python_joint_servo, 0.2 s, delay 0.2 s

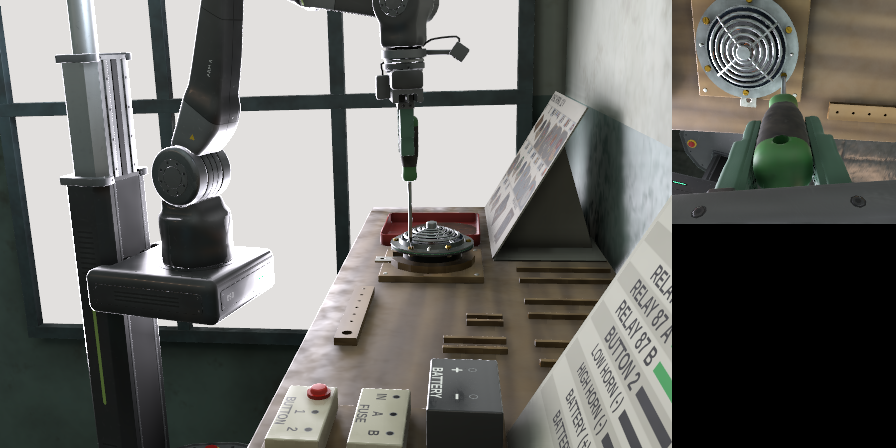R joints 5 25 74 0 80 -27, 540 -111 218, 1 0 -100, 37 -93 0, 31. Torso joints 424. Base. Camera 893 -1253 378, -38 90 -23, 93 38 -4
arm.servo_j([0.096, 0.445, 1.299, 0.004, 1.388, -0.479])
arm.gripper.move(0.031)
torso.move(0.424)
base.move(0.000, 0.000, 0.000)

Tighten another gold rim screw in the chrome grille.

arm.servo_j([0.092, 0.452, 1.294, 0.000, 1.396, -0.508])
arm.gripper.move(0.021)
